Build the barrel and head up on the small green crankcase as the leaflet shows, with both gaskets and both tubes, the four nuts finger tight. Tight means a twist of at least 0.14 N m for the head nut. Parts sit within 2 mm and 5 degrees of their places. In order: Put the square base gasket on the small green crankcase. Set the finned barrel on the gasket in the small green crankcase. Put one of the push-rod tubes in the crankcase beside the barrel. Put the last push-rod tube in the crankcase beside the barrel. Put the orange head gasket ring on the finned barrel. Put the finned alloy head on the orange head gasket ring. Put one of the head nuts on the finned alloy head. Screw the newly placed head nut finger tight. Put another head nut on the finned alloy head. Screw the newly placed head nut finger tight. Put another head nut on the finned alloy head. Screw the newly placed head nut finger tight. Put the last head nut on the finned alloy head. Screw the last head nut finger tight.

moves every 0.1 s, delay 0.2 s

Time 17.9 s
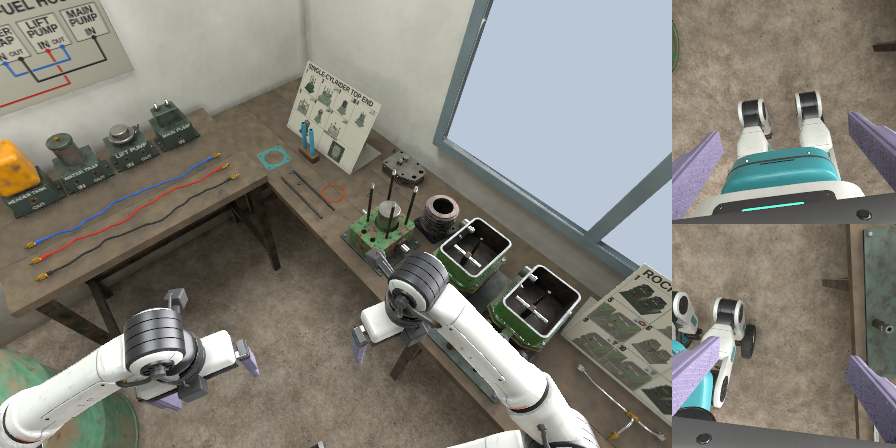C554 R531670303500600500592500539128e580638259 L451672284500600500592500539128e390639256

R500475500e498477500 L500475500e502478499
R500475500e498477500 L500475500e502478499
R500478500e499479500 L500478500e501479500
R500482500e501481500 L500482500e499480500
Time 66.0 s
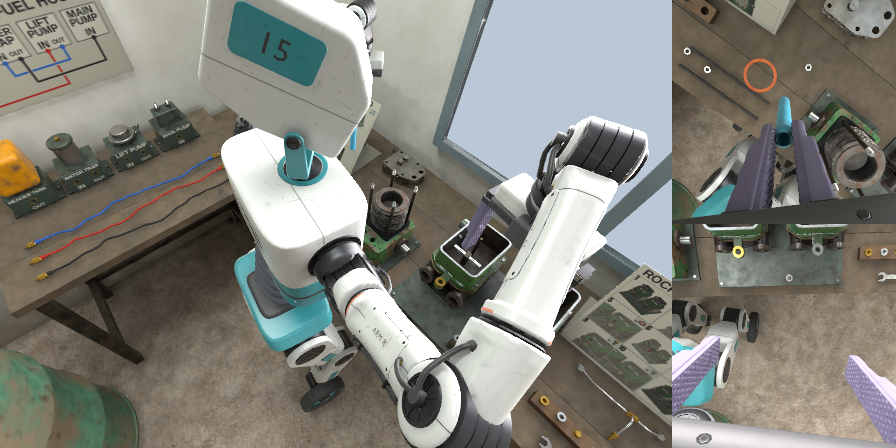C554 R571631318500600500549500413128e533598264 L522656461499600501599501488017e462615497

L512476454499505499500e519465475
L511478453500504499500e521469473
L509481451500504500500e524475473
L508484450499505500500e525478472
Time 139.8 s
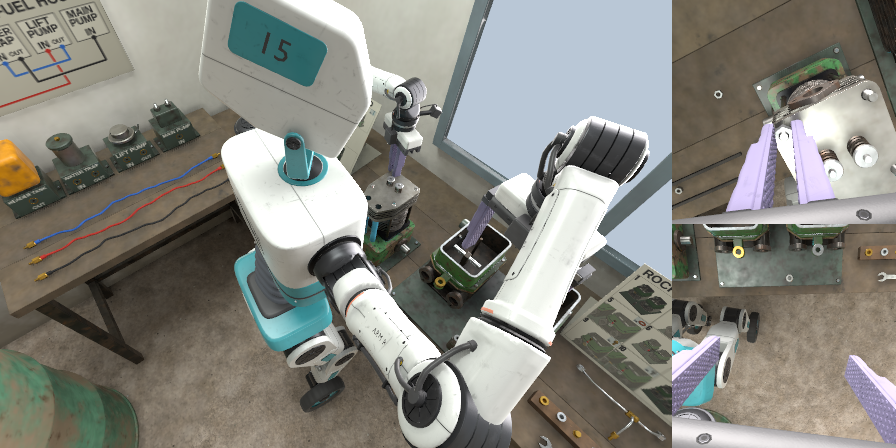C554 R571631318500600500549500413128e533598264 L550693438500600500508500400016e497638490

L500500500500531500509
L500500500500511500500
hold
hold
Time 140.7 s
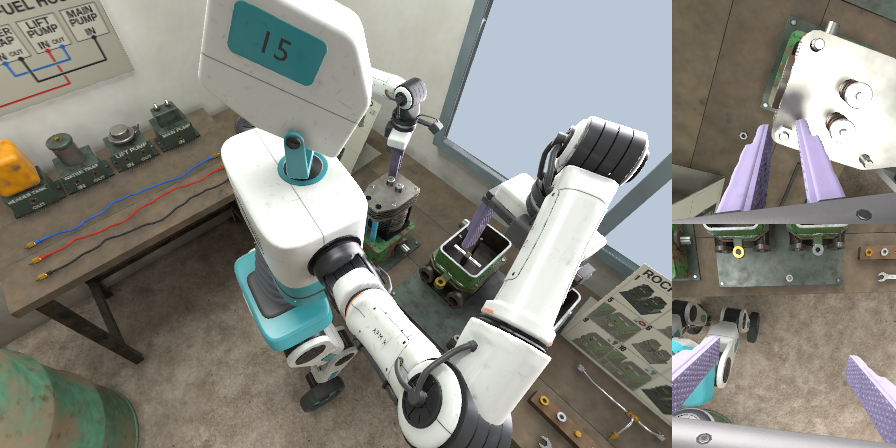C554 R571631318500600500549500413128e533598264 L550693438500600500461500408025e498640490

L499500500500445500500e497493501
L499500500500445500500
L500499500500445500500
L501500500500445500500
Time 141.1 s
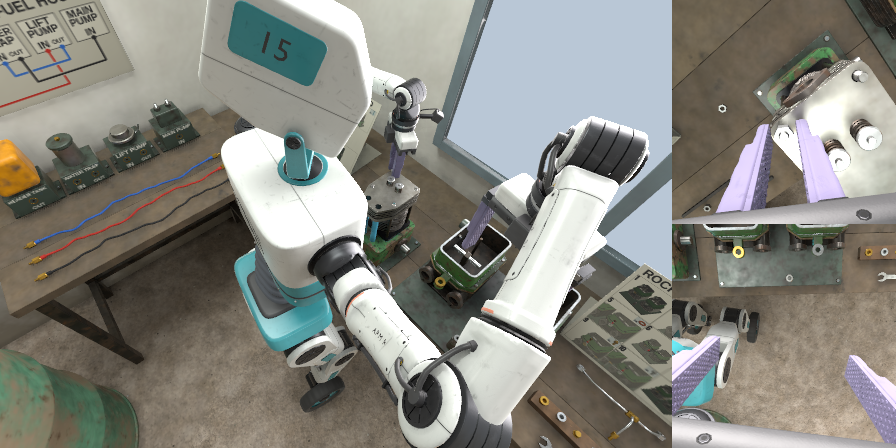C554 R571631318500600500549500413128e533599264 L550693438500600500535500406025e497637491

L501500500500444500500
L500500500500444500500e498493500
L499500500500445500500
L500500500500445500500
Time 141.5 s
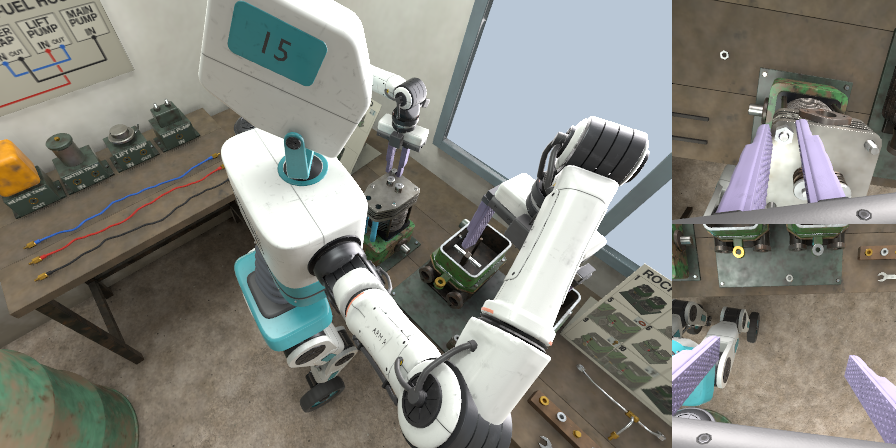C554 R571631318500600500549500413128e533599264 L550693438500600500597500474025e497635490

L500500500500445500500
L500500500500445500500e497491500
L500500500500445500500
L500500500500444500500
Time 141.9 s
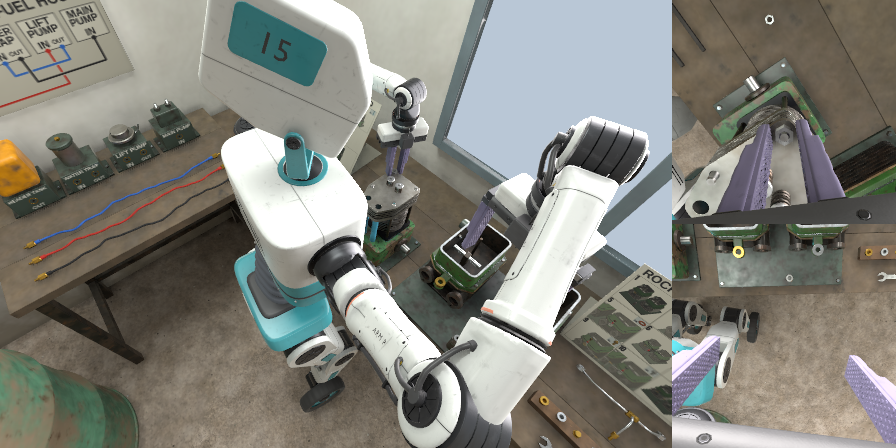C554 R571631318500600500549500413128e533599264 L550693438500600500589500545025e496632490

L500500500500444500500
L500500500500445499500
L500500500500445499500e497490499
L500500500500445500500
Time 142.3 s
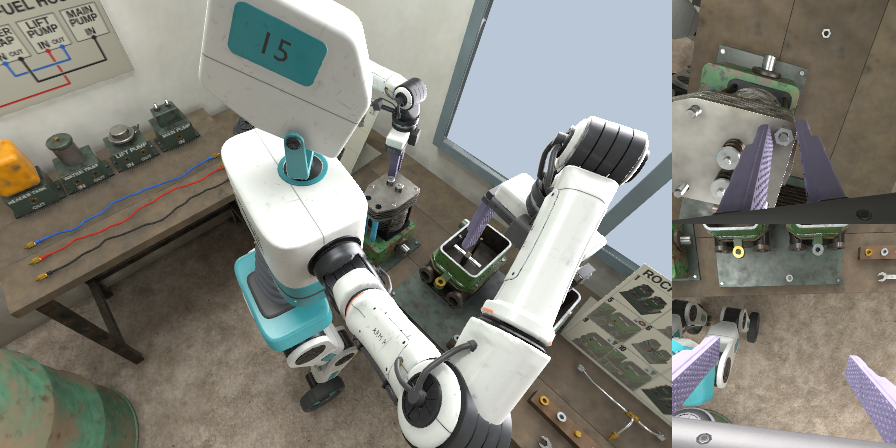C554 R571631318500600500549500413128e533599264 L550693438500600500516500599025e495629490

L500499500500445500500
L500500500500445500500
L500500500500445500500
L500500500500445500500e498489497
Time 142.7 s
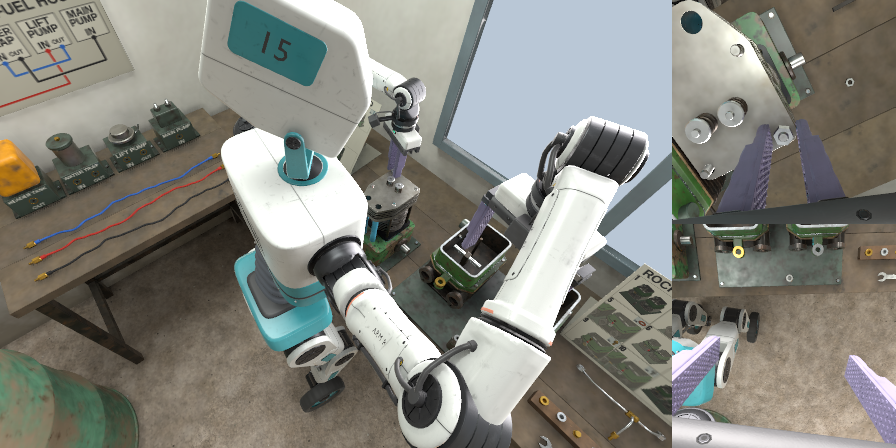C554 R571631318500600500549500413128e533598264 L550693438500600500446500584025e494626489

L500499500500444500500
L500500500500446500475
L500500500500456500500
L500500500500469500500
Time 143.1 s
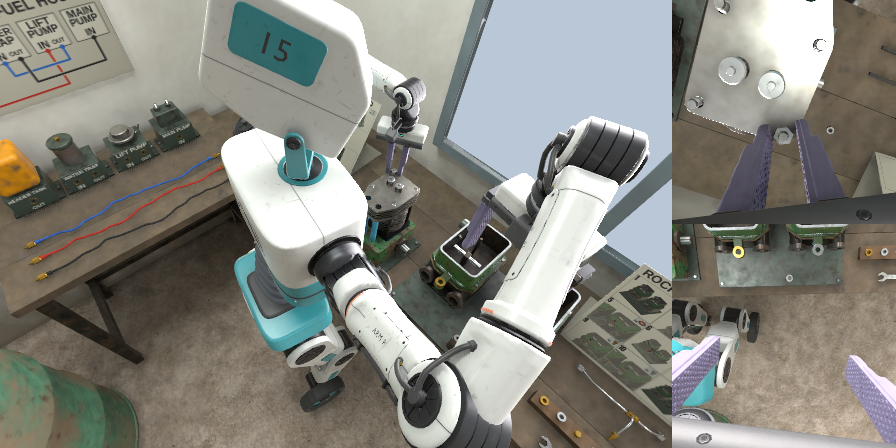C554 R571631318500600500549500413128e533599264 L550693438500600500401500517025e494622488

L500500500500483500500
hold
hold
hold
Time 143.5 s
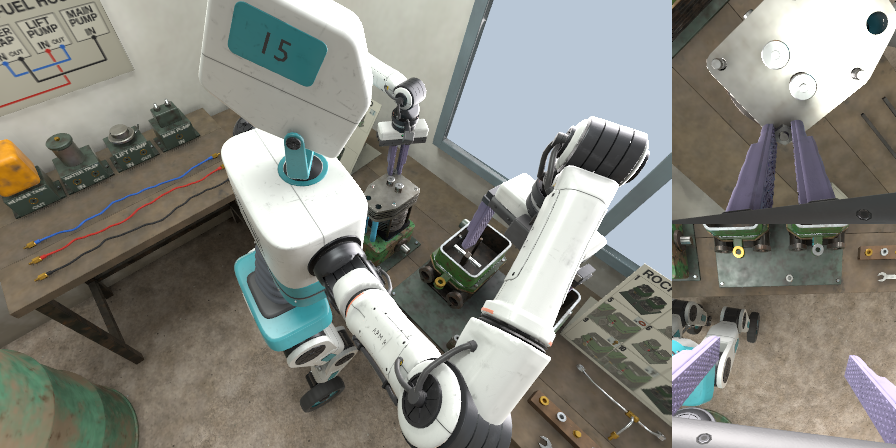C554 R571631318500600500549500413128e533599264 L550693438500600500401500487016e493620488

hold
L500500500500522500500
L500500500500544500500
L500500500500552500500
L500500500500553500500e501507502
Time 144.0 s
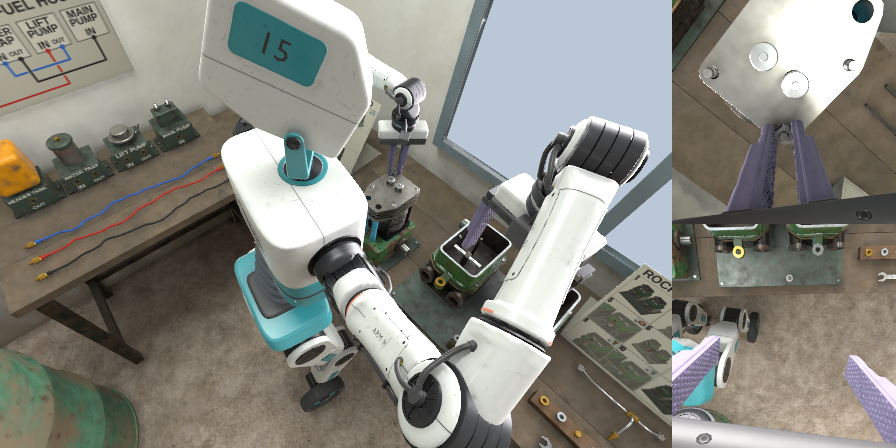C554 R571631318500600500549500413128e533599264 L550693438500600500402500520016e494622488

L500500500500553500500
L499500500500553500500
L499500500500553500500
L499500500500553500500
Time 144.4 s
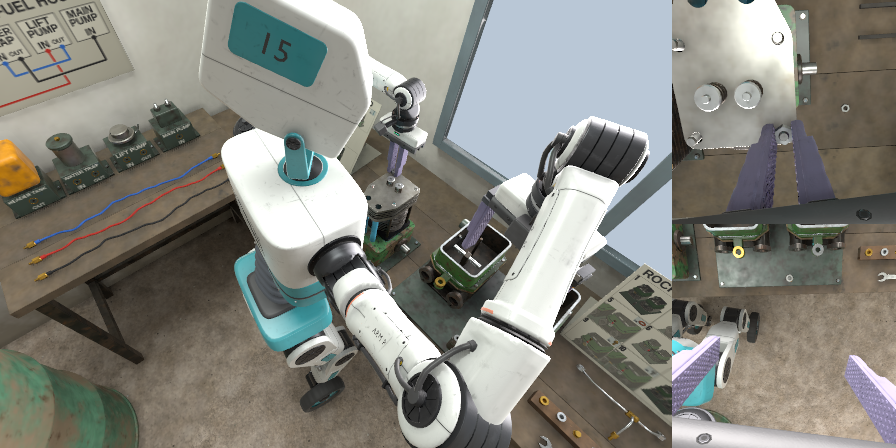C554 R571631318500600500549500413128e533599264 L550693438500600500455500589016e494626489

L499500500500553500500e501505501
L499500500500553500500
L499500500500553500500
L499500500500554501500
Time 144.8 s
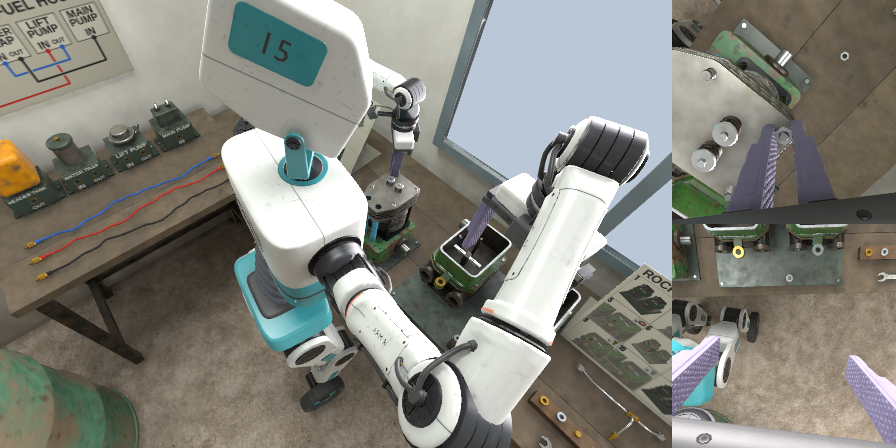C554 R571631318500600500549500413128e533599264 L550693438500600500523500597016e495629490

L499500500500554501500
L499500500500553500500
L499500501500553500500e501504500
L499500501500553500500
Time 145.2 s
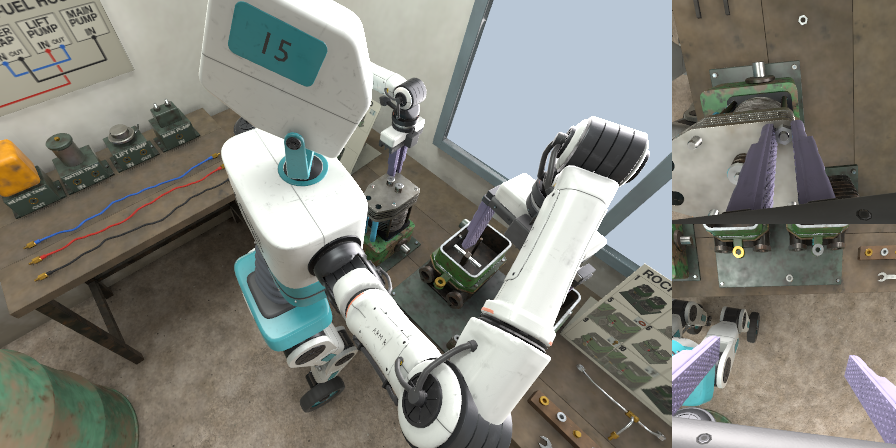C554 R571631318500600500549500413128e533599264 L550693438500600500591500542016e496633490

L500500501500553500500
L500500500500553500500
L500500500500553500500
L500500501500553500500e501503500
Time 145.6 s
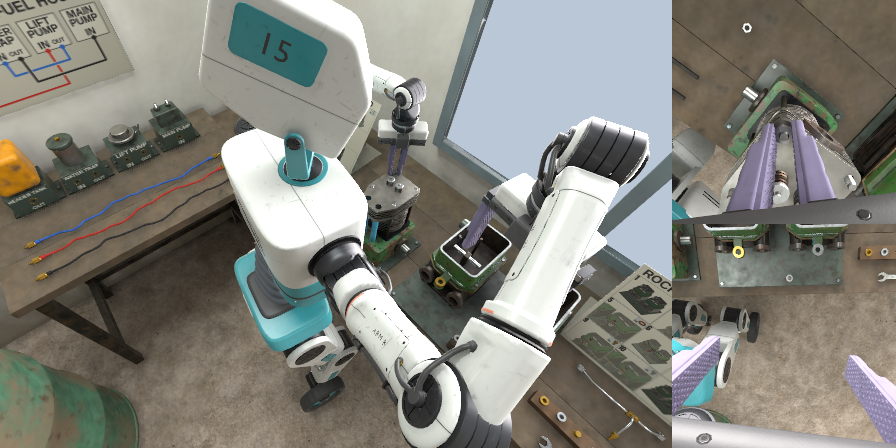C554 R571631318500600500549500413128e533599264 L550693438500600500593500464016e496635490

L500500501500553500500
L500500501500553500500
L500500500500553500500
L500500500500549500500
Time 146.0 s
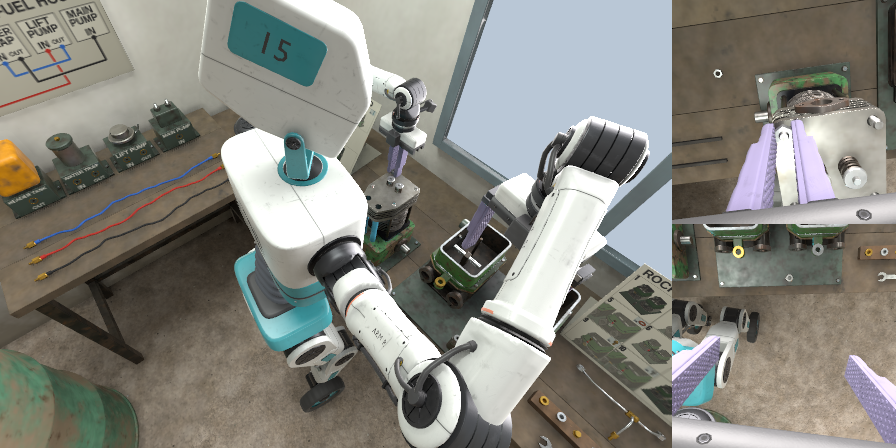C554 R571631318500600500549500413128e533599264 L550693438500600500538500408016e497637491

L500500500500531500500
hold
hold
hold
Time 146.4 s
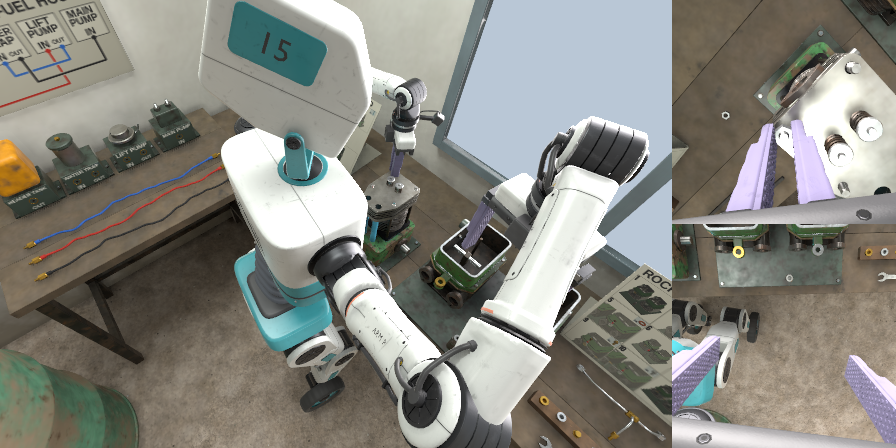C554 R571631318500600500549500413128e533599264 L550693438500600500502500400016e498639490

L500500500500522499500e499497500
L500500500500541499500
L500500500500530500500
L500500500500511500500
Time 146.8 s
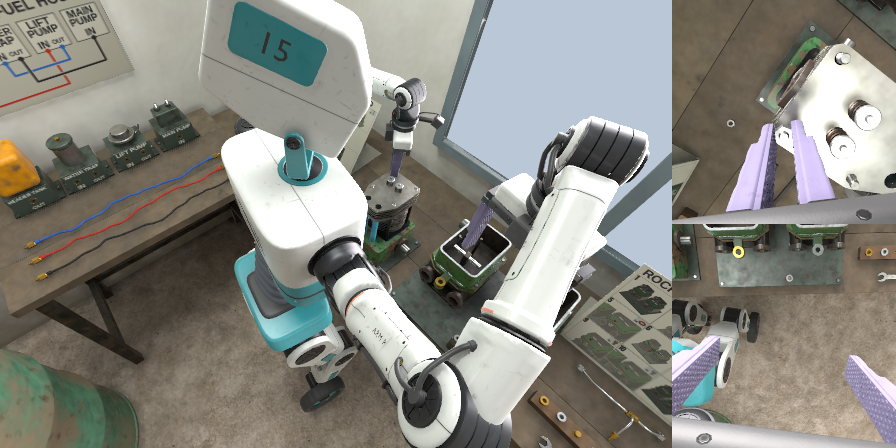C554 R571631318500600500549500413128e533599264 L550693438500600500467500406016e497639491

hold
hold
L500500500500499500514
L500500500500499500509
L500500500500500500500
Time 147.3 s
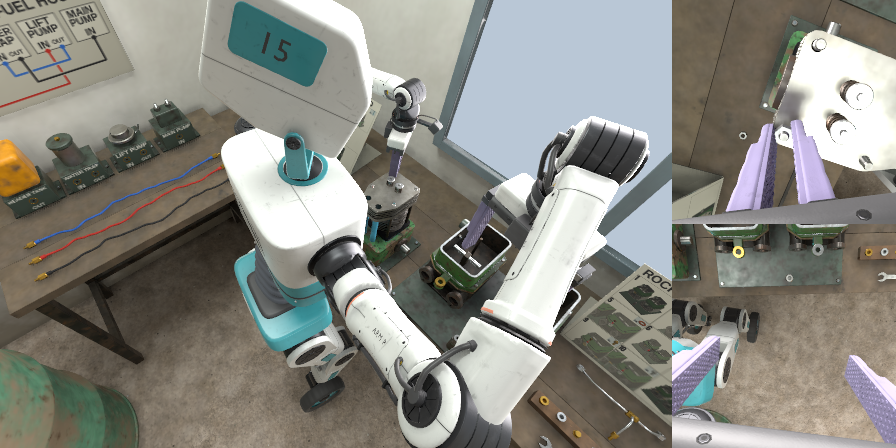C554 R571631318500600500549500413128e533599264 L550693438500600500463500407016e497639491

hold
hold
hold
L500500500500496500500
